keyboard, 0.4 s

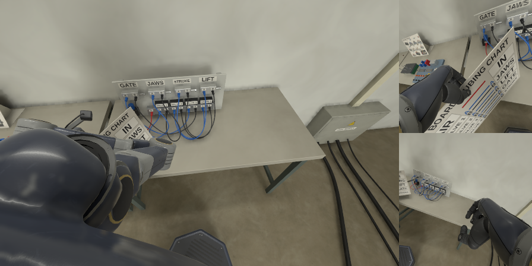R 584 242 10, -39 90 22, -6 -26 96, 10, tips 18 30 106, 17 65 108, 7 44 74, -10 40 66, -21 39 59. L -394 495 315, 19 98 3, 64 -10 -77, 0, tips 16 -42 123, 21 -56 125, 3 -50 125, -11 -46 119, -27 -51 110. Base. Head 28 52. Camera 1674, 0 79 61, 100 0 0

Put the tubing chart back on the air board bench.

R> x1 L> index 0 1 -1 B -1 -73 -0.7
